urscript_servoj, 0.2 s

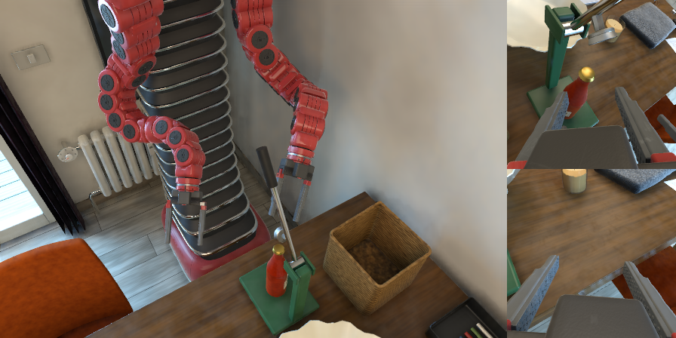R joints -16 -9 17 34 -21 -29 71, 487 -269 947, 67 -47 -57, -57 -82 0, 80. L joints -11 6 17 29 59 -26 12, 624 -31 1067, 51 -60 -62, -47 -79 39, 58. Torso joints 842. Camera 1106 -394 1927, -57 33 -75, 50 86 -1
servoj([-0.2741, -0.1570, 0.3037, 0.6021, -0.3722, -0.5063, 1.2400]) # right
rq_move(0) # right
servoj([-0.1905, 0.1005, 0.2948, 0.5033, 1.0323, -0.4531, 0.2123]) # left
rq_move(71) # left
set_torso([0.842])

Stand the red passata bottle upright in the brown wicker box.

servoj([-0.2750, -0.1570, 0.3035, 0.6019, -0.3727, -0.5062, 1.2407]) # right
servoj([-0.3465, 0.0812, 0.3829, 0.5009, 0.9398, -0.4105, 0.0844]) # left
